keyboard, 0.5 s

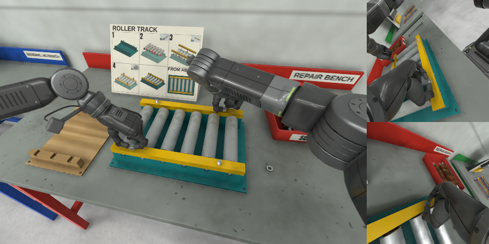R 132 397 459, 0 100 1, 89 0 46, 5, tips 17 33 106, 18 61 109, 7 45 62, -10 42 56, -22 42 51. L -158 398 304, 0 100 0, -99 0 15, 5, tips 19 -32 106, 18 -60 108, 6 -45 62, -10 -43 56, -22 -42 51. Base. Camera 468, -2 70 71, 100 3 0

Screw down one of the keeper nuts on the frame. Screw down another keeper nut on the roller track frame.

R> d2 e1 x1 thumb 0 -3 2 index -1 7 3 L> x1 thumb 0 4 3 index -1 -6 3
